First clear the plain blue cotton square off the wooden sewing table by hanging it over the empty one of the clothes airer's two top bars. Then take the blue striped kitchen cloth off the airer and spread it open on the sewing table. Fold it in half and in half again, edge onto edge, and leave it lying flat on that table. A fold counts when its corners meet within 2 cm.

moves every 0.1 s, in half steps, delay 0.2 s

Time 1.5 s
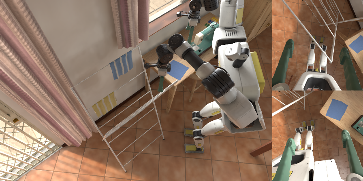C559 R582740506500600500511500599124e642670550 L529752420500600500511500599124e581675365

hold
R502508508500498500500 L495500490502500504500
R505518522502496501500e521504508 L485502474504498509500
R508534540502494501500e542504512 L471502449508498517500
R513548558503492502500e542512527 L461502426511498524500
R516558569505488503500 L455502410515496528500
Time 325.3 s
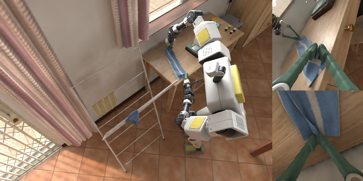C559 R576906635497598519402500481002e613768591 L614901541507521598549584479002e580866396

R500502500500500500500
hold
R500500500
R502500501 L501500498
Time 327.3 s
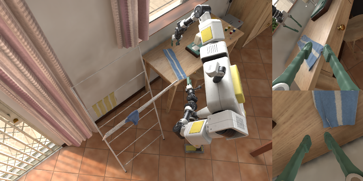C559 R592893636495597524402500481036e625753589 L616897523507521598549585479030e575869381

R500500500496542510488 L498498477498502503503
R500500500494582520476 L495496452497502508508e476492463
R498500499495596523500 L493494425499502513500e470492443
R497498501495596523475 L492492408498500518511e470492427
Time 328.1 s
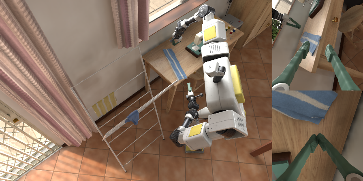C559 R592893636495597524437478575000e637760593 L613895497505524597534591476049e566866359

R476510497489556510500 L492492393499502521500e506490393
R459516493486520500500 L489492397498502518505e520492385
R459518493485504498500 L492494422499500513500e518490412
R465514495488500497500 L496496450501500510500e510490447
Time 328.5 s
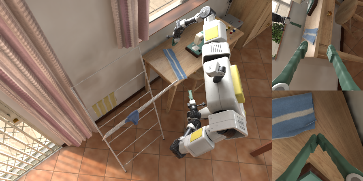C559 R587895636496598518476481595000e639768596 L611893473502527596520594473058e566863336

R470514495489498498500 L497496463500502507500e510492457
R470514495489500498500 L496496465500502507500e517494450
R470512495489500498500 L496498462500500507500e523496448
R468518494489500498500e442504492 L498498466500500507503e518492457
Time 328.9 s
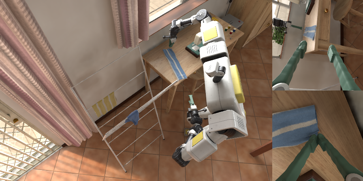C559 R581898635498599510476490597000e634774596 L610892465501527596514595473059e568861328

R467524496489500498500e432502488 L498498473500500504503e509490468
R472528496489500498500e442508487 L497498479500500504500
R491532499e468516494 L499500487
R511530505 L500500496
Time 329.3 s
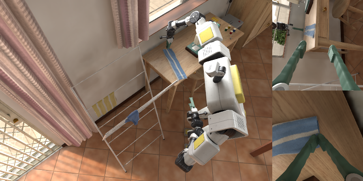C559 R573903633500600501476499597000e618776594 L610892457500528596509596472062e572859317

R525518506
R531506507499500502500
R528502508
R526506507
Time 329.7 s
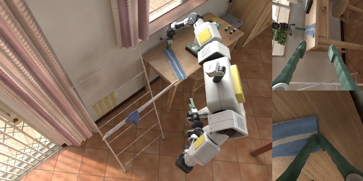C559 R577907635500600500476500597000e619778595 L610892457500528596509596472062e572859317

R517510503
R511512502
hold
R503502499
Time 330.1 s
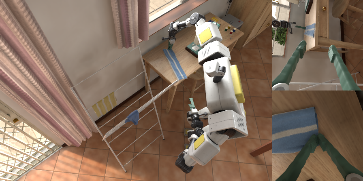C559 R581908635500600500476500597000e622779596 L610892457500528596509596472062e572859317

R500484493 L499500502
R497464479500500500522
R491450461
R492452448500500500536
